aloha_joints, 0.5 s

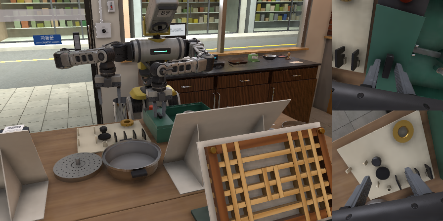R joints 82 75 -74 119 -88 99 -126, 365 -323 158, 0 0 -100, 18 98 0, 70. L joints 84 -8 -87 66 83 -91 74, 440 -111 94, 0 0 -100, 0 100 0, 30. Torso joints 381. Base. Camera 1559 -443 564, -89 29 -36, 31 95 -1
[1.463, -0.142, -1.514, 1.150, 1.445, -1.593, 1.284, 0.28, 1.436, 1.311, -1.284, 2.075, -1.528, 1.725, -2.196, 0.64, 0.381, 0.000, 0.000, 0.000]

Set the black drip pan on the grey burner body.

[1.520, -0.036, -1.446, 1.287, 1.486, -1.676, 1.303, 0.28, 1.437, 1.309, -1.284, 2.075, -1.528, 1.727, -2.195, 0.64, 0.381, 0.000, 0.000, 0.000]
